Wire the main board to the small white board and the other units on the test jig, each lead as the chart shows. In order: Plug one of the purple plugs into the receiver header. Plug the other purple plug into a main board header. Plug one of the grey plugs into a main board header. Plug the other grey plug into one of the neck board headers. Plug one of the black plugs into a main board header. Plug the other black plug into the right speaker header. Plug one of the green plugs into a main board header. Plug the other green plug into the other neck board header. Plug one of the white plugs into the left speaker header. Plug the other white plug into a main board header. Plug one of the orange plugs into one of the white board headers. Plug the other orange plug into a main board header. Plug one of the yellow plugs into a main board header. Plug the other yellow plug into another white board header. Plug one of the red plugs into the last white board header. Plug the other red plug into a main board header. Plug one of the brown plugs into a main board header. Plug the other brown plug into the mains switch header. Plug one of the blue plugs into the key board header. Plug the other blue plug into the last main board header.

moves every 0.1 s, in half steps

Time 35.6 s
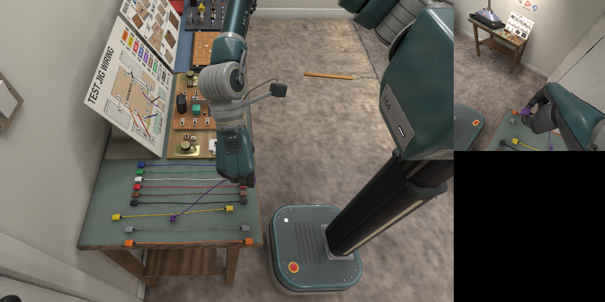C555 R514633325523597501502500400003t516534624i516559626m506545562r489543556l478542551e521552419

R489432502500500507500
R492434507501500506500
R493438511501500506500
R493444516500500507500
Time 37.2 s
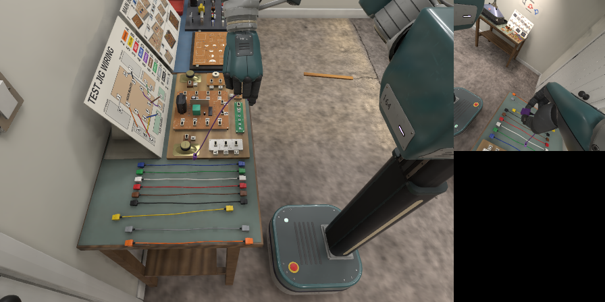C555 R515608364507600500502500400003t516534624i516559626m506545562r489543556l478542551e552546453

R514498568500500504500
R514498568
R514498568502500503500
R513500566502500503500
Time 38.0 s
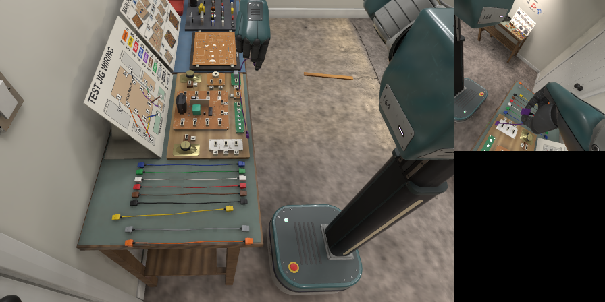C555 R521608395500600500501500400003t516534624i516559626m506545562r489543556l478542551e578566469

R521504564501500506500
R523506563501498506500
R526506561501498506500
R527508563501500506500
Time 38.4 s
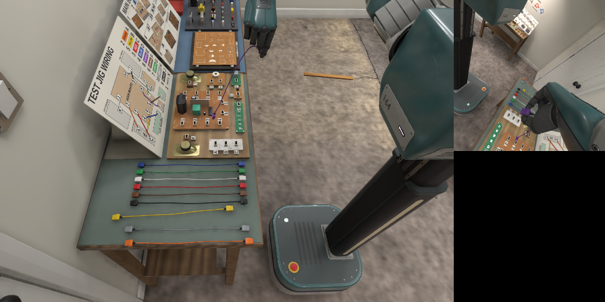C555 R526610409495600500502500400003t516534624i516559626m506545562r489543556l478542551e591577472

R530508564501500506500
R528508565501500506500
R528508565501500506500e552554491
R530508564501500506500
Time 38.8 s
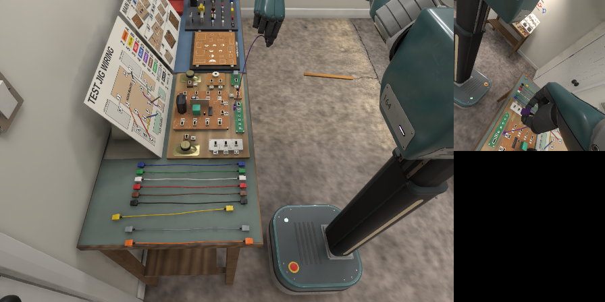C555 R532612424490599499502500400003t516534624i516559626m506545562r489543556l478542551e604588470

R529508562501500506500
R532508563501500506500
R530508564501500506500e537540483
R530508564501500506500
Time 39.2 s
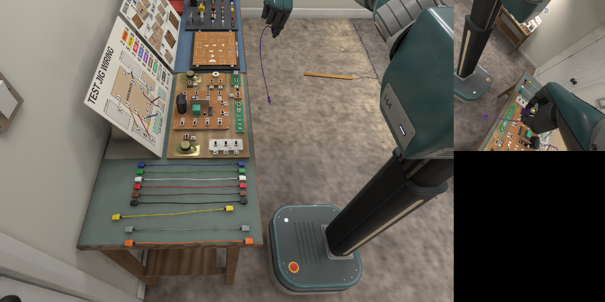C555 R538614439485599499502500400003t516534624i516559626m506545562r489543556l478542551e613598467

R529508562501500506500e540510489
R529508562501500506500e544488493
R528508560501500506500e542480492
R525508555501500506500e535476493
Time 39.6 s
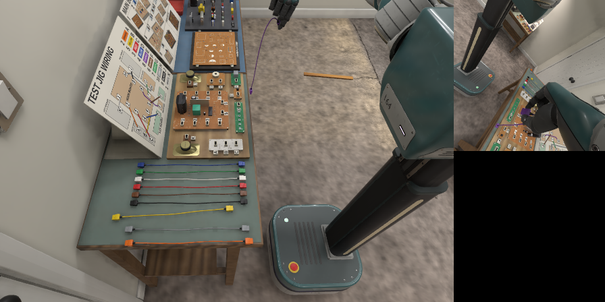C555 R544616453479598499502500400003t516534624i516559626m506545562r489543556l478542551e622597465

R523506551501500506500e532472495
R520504546500500504500e526474497
R518504538502500503500e520476498
R514504531502500503500e515476498
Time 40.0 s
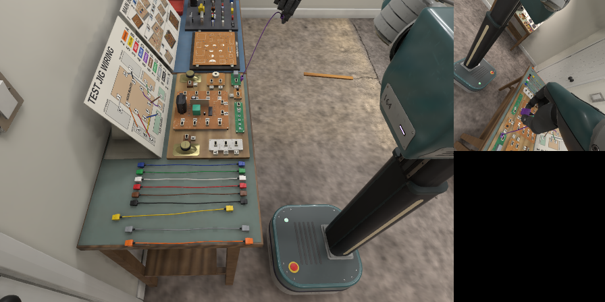C555 R548617463476597500502500400003t517534624i516559626m506545562r489543556l478542551e628592464

R512504525e513478499
R508504518501500502500
R507502512501500502500
R504500507
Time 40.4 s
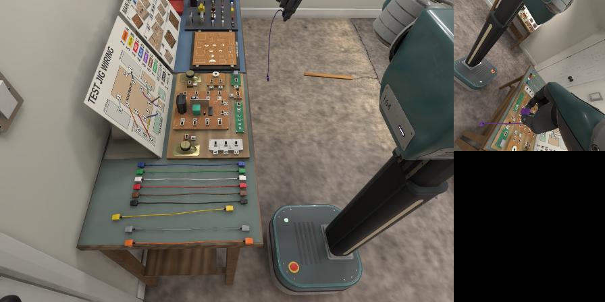C555 R550618467474597500502500400003t517534624i516559626m506545562r489543556l478542551e630589463

hold
Rt503528488
hold
hold
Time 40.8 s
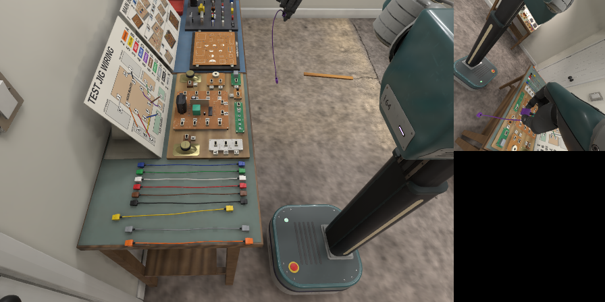C555 R550618467474597500502500400003t516534624i516559626m506545562r489543556l478542551e631589463

hold
R498498497
hold
hold
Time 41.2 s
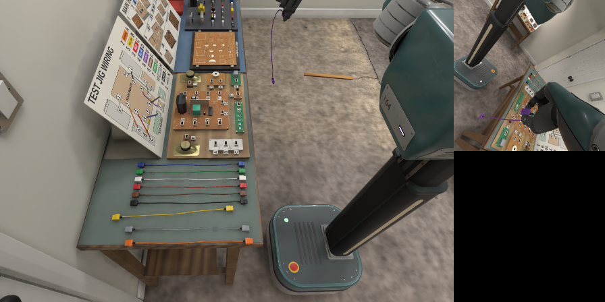C555 R550618467474597500502500400003t516534624i516559626m506545562r489543556l478542551e630589463

hold
hold
hold
hold
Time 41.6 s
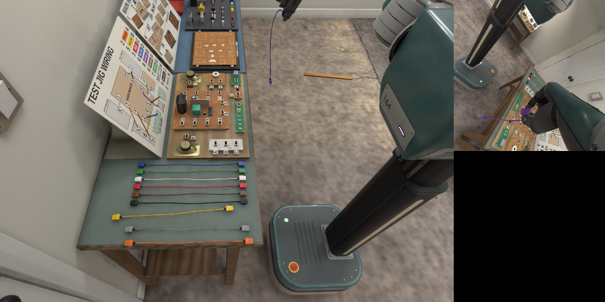C555 R550618467474597500502500400003t516534624i516559626m506545562r489543556l478542551e630589463

hold
hold
hold
hold
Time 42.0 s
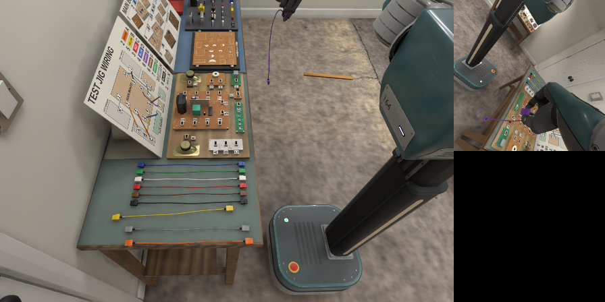C555 R550618467474597500502500400003t516534624i516559626m506545562r489543556l478542551e630589463

hold
hold
hold
hold
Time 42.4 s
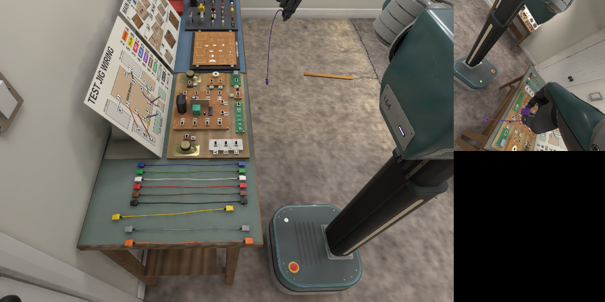C555 R550618467474597500502500400003t516534624i516559626m506545562r489543556l478542551e630589463

hold
hold
hold
hold
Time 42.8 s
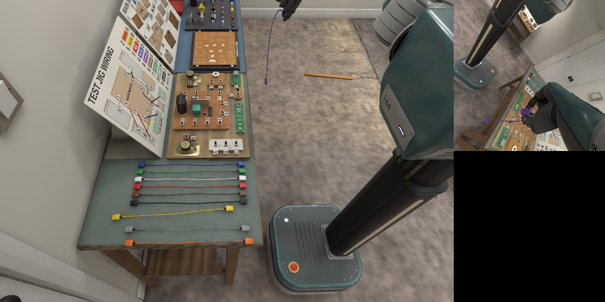C555 R550618467474597500502500400003t516534624i516559626m506545562r489543556l478542551e630589463

hold
hold
hold
hold
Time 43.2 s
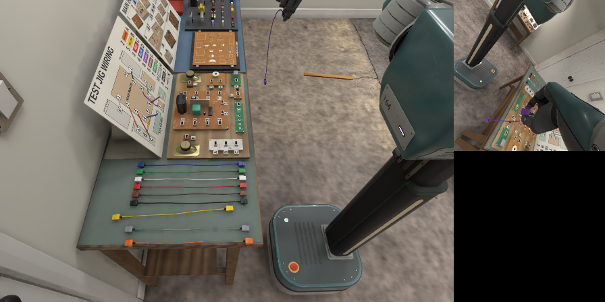C555 R550618467474597500502500400003t516534624i516559626m506545562r489543556l478542551e630589463

hold
hold
hold
hold
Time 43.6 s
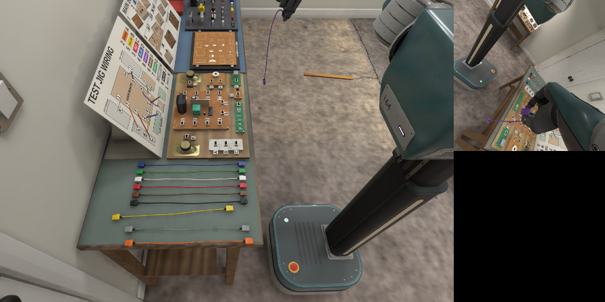C555 R550618467474597500502500400003t516534624i516559626m506545562r489543556l478542551e630589463

hold
hold
hold
hold
